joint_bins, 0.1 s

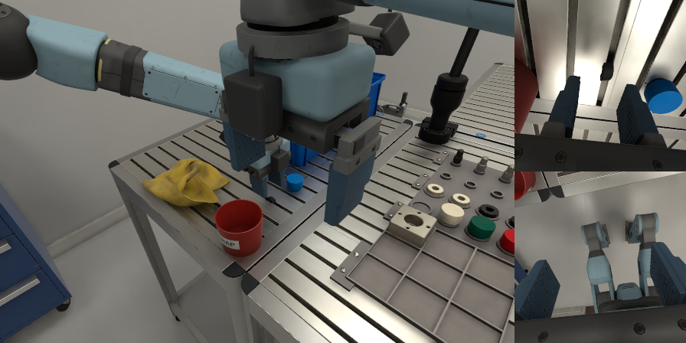R joints 104 9 -84 93 104 -97 85, 508 60 305, 0 0 -100, 0 -100 0, 94. L joints 101 34 -123 78 107 -67 128, 707 286 56, 0 -2 -100, 100 -1 0, 40. Torso joints 254. Camera 351 -69 456, 55 59 -59, 70 -71 -6

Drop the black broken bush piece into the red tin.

128 128 128 128 128 128 128 255 128 127 128 127 128 128 128 109 128
